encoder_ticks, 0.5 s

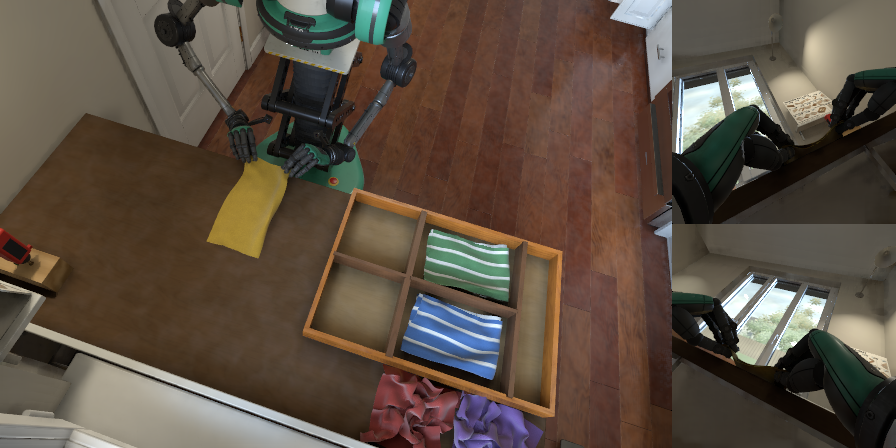R joints 24 47 -76 99 -122 -63 152, 411 -48 754, 80 56 -22, 18 12 98, 0, tips 15 38 125, 22 50 126, 2 50 126, -12 47 122, -28 49 109. L joints -15 15 -16 99 -15 48 21, 412 62 754, 80 -56 -21, -18 12 -98, 0, tips 16 -38 125, 22 -49 125, 5 -50 126, -13 -47 122, -28 -49 109. Torso joints 190. Base. Camera 1083 352 1764, -47 -8 -88, -30 95 7
2317,2583,1184,3176,655,1331,3776,0,15,38,125,22,50,126,2,50,126,-12,47,122,-28,49,109,1872,2215,1870,3177,1883,2592,2289,0,16,-38,125,22,-49,125,5,-50,126,-13,-47,122,-28,-49,109,190,0,0,2048

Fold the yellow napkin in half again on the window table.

2316,2601,1194,3218,680,1357,3762,0,19,70,110,19,33,117,4,40,121,-12,47,122,-28,49,109,1860,2223,1869,3218,1886,2549,2304,0,19,-68,111,19,-32,118,5,-42,121,-12,-48,122,-27,-50,109,190,0,0,2048
